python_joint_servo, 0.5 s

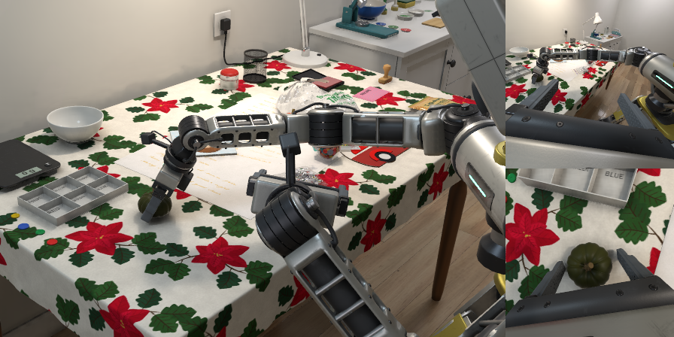R joints 75 33 -68 43 -118 66 23, 682 -365 22, 44 -10 -89, -22 -98 0, 96. L joints 67 35 -29 88 -51 89 -49, 432 94 325, -23 -93 -27, -96 26 -8, 110. Torso joints 279. Camera 592 972 812, -9 -88 -46, -100 8 4
right.servo_j([1.317, 0.571, -1.194, 0.757, -2.063, 1.144, 0.408])
right.gripper.move(0.096)
left.servo_j([1.169, 0.607, -0.502, 1.536, -0.896, 1.551, -0.851])
left.gripper.move(0.110)
torso.move(0.279)

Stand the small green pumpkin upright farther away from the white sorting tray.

right.servo_j([1.319, 0.572, -1.194, 0.760, -2.063, 1.147, 0.408])
right.gripper.move(0.062)
